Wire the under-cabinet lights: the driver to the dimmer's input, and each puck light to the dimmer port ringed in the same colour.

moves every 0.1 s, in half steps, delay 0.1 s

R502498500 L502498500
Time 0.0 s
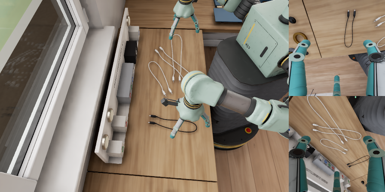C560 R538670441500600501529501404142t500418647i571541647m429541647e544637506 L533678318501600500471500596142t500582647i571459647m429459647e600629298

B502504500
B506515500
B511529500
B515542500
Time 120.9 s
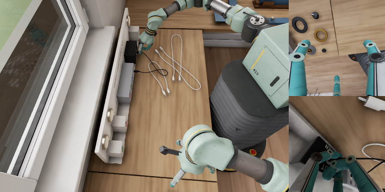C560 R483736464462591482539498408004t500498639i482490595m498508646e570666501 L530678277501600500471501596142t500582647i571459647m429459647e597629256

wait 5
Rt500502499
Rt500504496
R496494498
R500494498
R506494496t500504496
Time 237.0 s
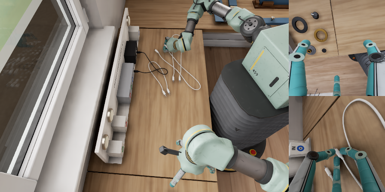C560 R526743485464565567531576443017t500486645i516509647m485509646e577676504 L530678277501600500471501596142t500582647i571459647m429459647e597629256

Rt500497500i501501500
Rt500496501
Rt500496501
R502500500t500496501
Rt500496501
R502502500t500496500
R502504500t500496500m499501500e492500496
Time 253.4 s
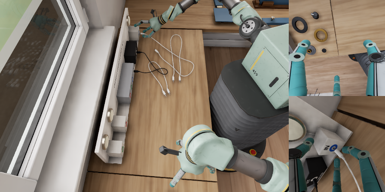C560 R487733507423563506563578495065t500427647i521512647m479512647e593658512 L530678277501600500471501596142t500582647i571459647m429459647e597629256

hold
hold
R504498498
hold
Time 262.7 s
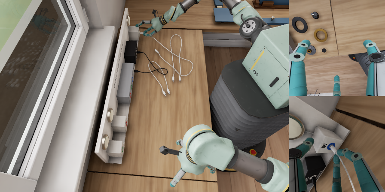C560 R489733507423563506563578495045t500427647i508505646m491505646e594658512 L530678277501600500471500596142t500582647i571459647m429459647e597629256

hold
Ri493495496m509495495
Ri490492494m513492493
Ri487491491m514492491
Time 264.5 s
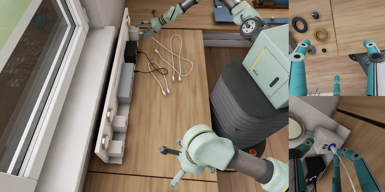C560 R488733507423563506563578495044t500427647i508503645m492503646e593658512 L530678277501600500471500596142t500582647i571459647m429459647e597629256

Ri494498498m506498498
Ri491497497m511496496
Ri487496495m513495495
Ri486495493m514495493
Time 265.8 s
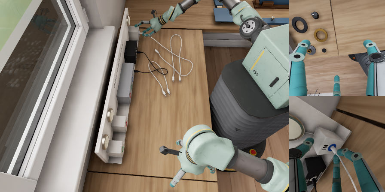C560 R487733507422563506563578495048t500427647i510506646m489507646e592659512 L530678277501600500471501596142t500582647i571459647m429459647e597629256

Ri508503499m492503499
Ri508504500m492504500
Ri507504501m495503501
hold
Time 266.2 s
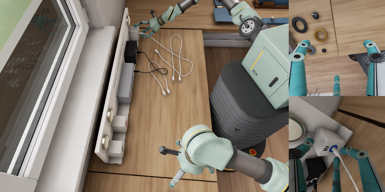C560 R486733507422563506562578495060t500427647i518509645m481510645e592659512 L530678277501600500471501596142t500582647i571459647m429459647e597629256

Ri501502501
Ri500501501
hold
hold
R508486498
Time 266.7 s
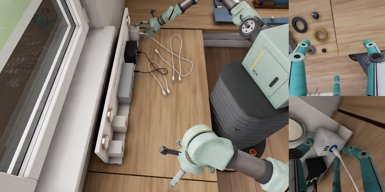C560 R487733507422563506562578495065t500427647i521512647m478512646e592659512 L530678277501600500471501596142t500582647i571459647m429459647e597629256

R512472494
R520452482
R526440466
R526440436e522478506
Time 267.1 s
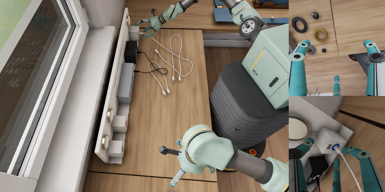C560 R488729506422562506562578495065t500427647i521512647m478512646e594657512 L530678277501600500471501596142t500582647i571459647m429459647e597629256

R523450408
R515464388
R507478380
R499488378
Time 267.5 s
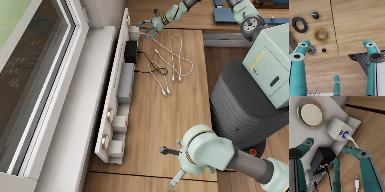C560 R491722492422563506562578495065t500427647i521512647m478512646e596654513 L530678277501600500471501596142t500582647i571459647m429459647e597629256

R495494378
R491506380
R487520384
R483538406
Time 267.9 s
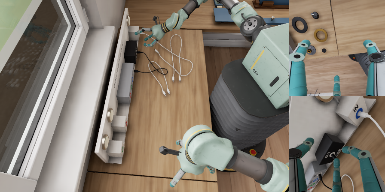C560 R490722473422563506562578495065t500427647i521512647m478512646e590660511 L530678277501600500471501596142t500582647i571459647m429459647e597629256

R482552430
R486552458
R492544478
R498526490
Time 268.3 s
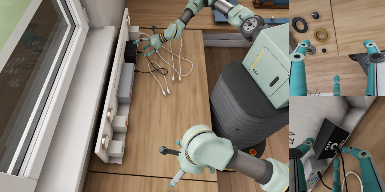C560 R487731462422563506562578495065t500427647i521512647m478512646e580671506 L530678277501600500471501596142t500582647i571459647m429459647e597629256

hold
hold
hold
hold
R502498500
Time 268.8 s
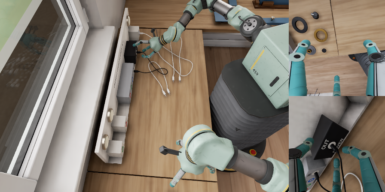C560 R487733462422562506562578495065t500427647i521512647m478512646e580672506 L530678277501600500471501596142t500582647i571459647m429459647e597629256

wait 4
R502496502
R500498504
hold
hold
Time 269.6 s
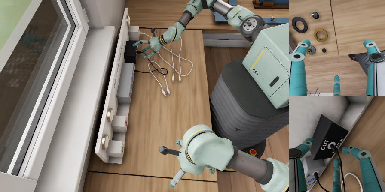C560 R487733462422562506562578495065t500427647i521512647m478512646e580672506 L530678277501600500471501596142t500582647i571459647m429459647e597629256

hold
R502496500
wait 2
Ri493496501m507496501
hold
Ri492495500m508496500
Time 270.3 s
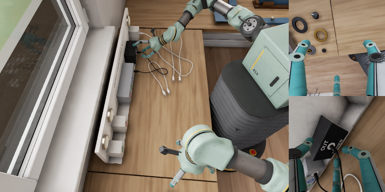C560 R486733463422562506562578495063t500427647i520512647m479511647e580672506 L530678277501600500471501596142t500582647i571459647m429459647e597629256

Ri490494498m510495498
Ri489494497m511494497
Ri492495497m509495497
Ri493496497
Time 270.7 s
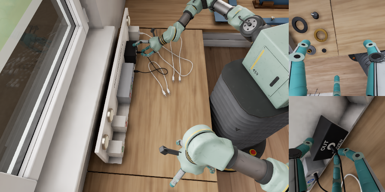C560 R486733463422563506562578495046t500427647i509505646m491505646e580672506 L530678277501600500471501596142t500582647i571459647m429459647e597629256

Ri489494494m510495495
Ri486494492m513494494
Ri485494491m514495493
Ri483496490m516496492
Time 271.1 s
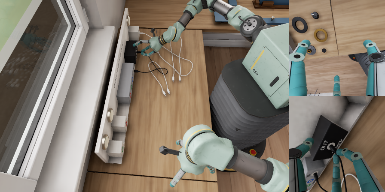C560 R487733463422563506562578495044t500427647i508502646m492503646e580672506 L530678277501600500471501596142t500582647i571459647m429459647e597629256

Ri482498490m517497490
Ri481499490m518498490
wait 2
R498496498
R496498498
R494500496
R494500494
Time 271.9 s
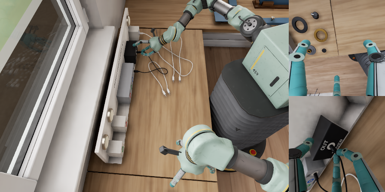C560 R487733463422563506562578495043t500427647i508503646m493503646e580672506 L530678277501600500471501596142t500582647i571459647m429459647e597629256

R492498496i495499498m505498498
R488496496i492497496m508496496
R486496498i488496493m512494493
R486496500i485495491m514493491
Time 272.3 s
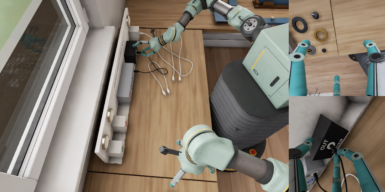C560 R486734462422563506563578495045t500427647i509504646m492504646e579673505 L530678277501600500471500596142t500582647i571459647m429459647e597629256

R484496502i484495491m515492491
R484494502i484496491
hold
hold
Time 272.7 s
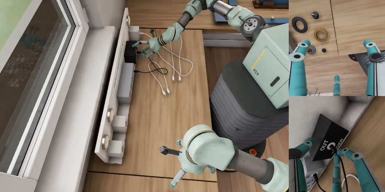C560 R486734462423563506563577495044t500427647i508504645m493505645e579673505 L530678277501600500471500596142t500582647i571459647m429459647e597629256

hold
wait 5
Ri507504500m493504500
hold
R488496500i507503499m493503499
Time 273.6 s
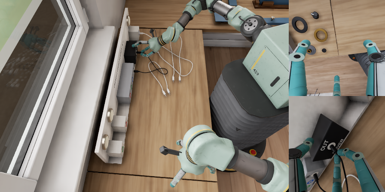C560 R484733462422563506563578495049t500427647i511507645m490507645e578674505 L530678277501600500471500596142t500582647i571459647m429459647e597629256

Ri508503499m493503499
Ri505503500m493503500
Ri502502502m496502502
hold
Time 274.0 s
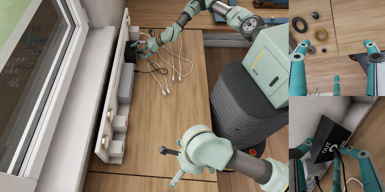C560 R483733462422562506562578495060t500427647i519511644m482511644e578674505 L530678277501600500471501596142t500582647i571459647m429459647e597629256

hold
Ri499499501m501499501
hold
hold
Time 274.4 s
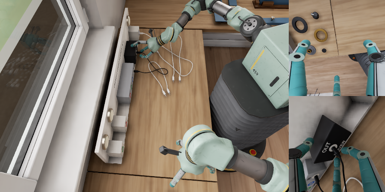C560 R483734462422562506562578495061t500427647i518511647m482511647e578674505 L530678277501600500471501596142t500582647i571459647m429459647e597629256

hold
R504490498
R506484498
R512472498
R520464498500502500500
R532458500500510500500
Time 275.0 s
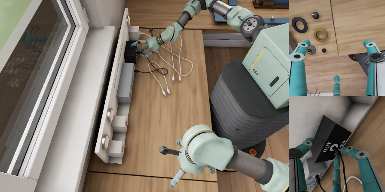C560 R484732462422562506562578495060t500427647i518510647m482510647e578673505 L530678277501600500471501596142t500582647i571459647m429459647e597629256

R542456502500520500500
R550462504500532498500
R554470506500538498500
R556480510500544498500
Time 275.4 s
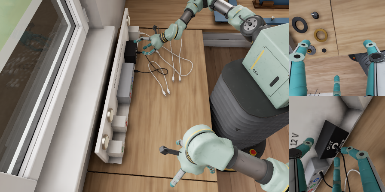C560 R490725463424563515562578488060t500427647i518510647m482510647e580670506 L530678277501600500471501596142t500582647i571459647m429459647e597629256

R558488514500544498500
R556498518500546498500
R554506524500546498500
R550516526500546498500
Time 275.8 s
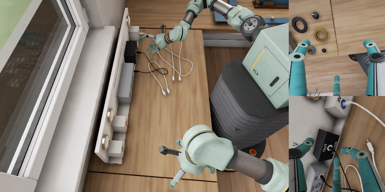C560 R498724465429564530559577474060t500427647i518510647m482510647e579672505 L530678277501600500471501596142t500582647i571459647m429459647e597629256

R544522528500544500500
R540530526500544500500
R534536526500546498500
R528544522500546498500
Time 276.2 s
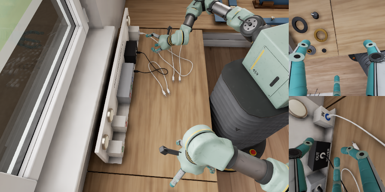C560 R506728471440564548550576459060t500427647i518510647m482510647e575677503 L530678277501600500471501596142t500582647i571459647m429459647e597629256

R522548520500544498500
R516548514500534498500
R512544510
R508534506500510500500
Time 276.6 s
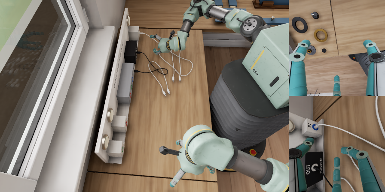C560 R509735474452565559541576449060t500427647i518510647m482510647e572681500 L530678277501600500471501596142t500582647i571459647m429459647e597629256

R506524502
R504512500
hold
R502500500
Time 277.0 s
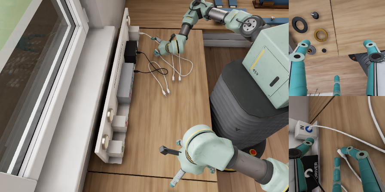C560 R510740475455565561539576447060t500427647i518510647m482510647e572684499 L530678277501600500471501596142t500582647i571459647m429459647e597629256

hold
hold
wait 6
R504502496
R506506496
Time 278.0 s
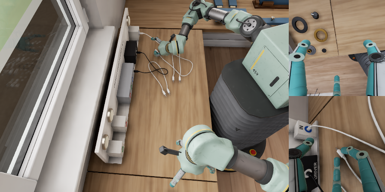C560 R510741475455565561539576447060t500427647i518510647m482510647e572684499 L530678277501600500471501596142t500582647i571459647m429459647e597629256

R506512494
R504512496
R502512496
R502510498
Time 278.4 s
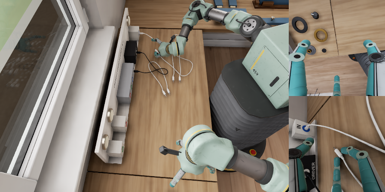C560 R511743474455565561539576447060t500427647i518510647m482510647e572685498 L530678277501600500471501596142t500582647i571459647m429459647e597629256

Ri500501500m499501500
Ri500503500m498503500
Ri500506500m497505501
Ri500508501m497507502
Ri500510502m497509503
Ri501512502m496511503
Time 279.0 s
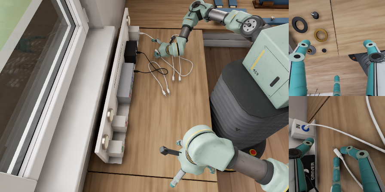C560 R511743474454565561539576448059t500427647i518508646m482509646e572686498 L530678277501600500471500596142t500582647i571459647m429459647e597629256

Ri490501501m509500501
Ri490501501
Ri490501500
Ri490500500m509498500
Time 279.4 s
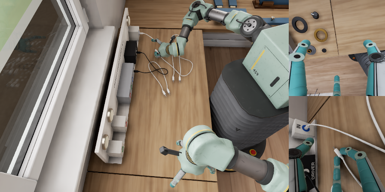C560 R511743474454565561539576448052t500427647i513508647m487508647e572686498 L530678277501600500471500596142t500582647i571459647m429459647e597629256

hold
Ri491500500m509498500
Ri488499497m512498497
Ri485498494m516498494
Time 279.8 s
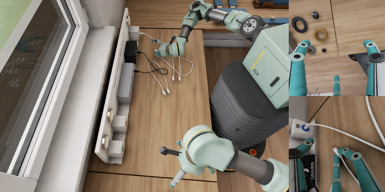C560 R511743474454565561539576448049t500427647i511505649m488505649e571686498 L530678277501600500471500596142t500582647i571459647m429459647e597629256

Ri484499492m518499492
Ri484501493m517502492
Ri485503493m518504493
hold
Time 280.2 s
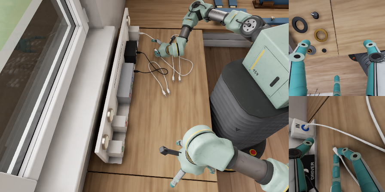C560 R510744474454565561539576448048t500427647i510504649m489504649e571686498 L530678277501600500471500596142t500582647i571459647m429459647e597629256

hold
R504498500
R504494500
R504486500
R504478500
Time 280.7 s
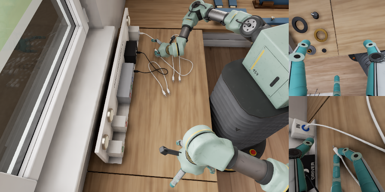C560 R510743474454565561539576448048t500427647i511506649m489506649e572686498 L530678277501600500471500596142t500582647i571459647m429459647e597629256

R504466500
R502456498
R502464498
hold
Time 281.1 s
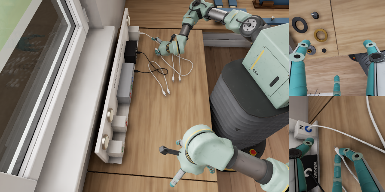C560 R511739474455565560539576447050t500427647i511508649m490508650e572684499 L530678277501600500471501596142t500582647i571459647m429459647e597629256

hold
R502494500
hold
hold
hold
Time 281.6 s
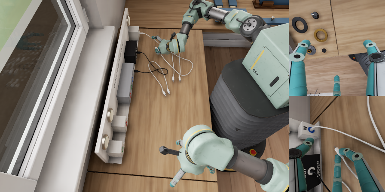C560 R511737474455565561539576447050t500427647i511508649m490509650e572683499 L530678277501600500471501596142t500582647i571459647m429459647e597629256

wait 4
R500484500502496500500
R498470498502490502500
R494448494502482502500
R490432486502474504500
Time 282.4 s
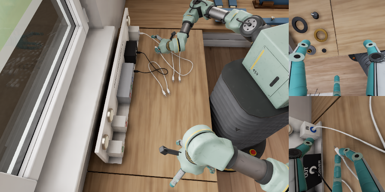C560 R510735474453565560540576449050t500427647i511508649m490509650e572682499 L530678277501600500471501596142t500582647i571459647m429459647e597629256

R484418470502468504500
R480410452502462504500
R478414432502458504500
R479422418502458506500
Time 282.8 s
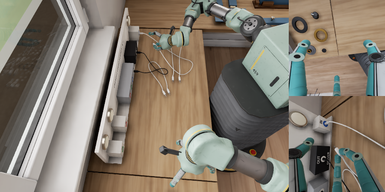C560 R507723469442564551547577457050t500427647i511508649m490509650e574677502 L530678277501600500471501596142t500582647i571459647m429459647e597629256

R477436406502458506500
R475448400504458506500
R475460394504456506500
R477470392504456506500
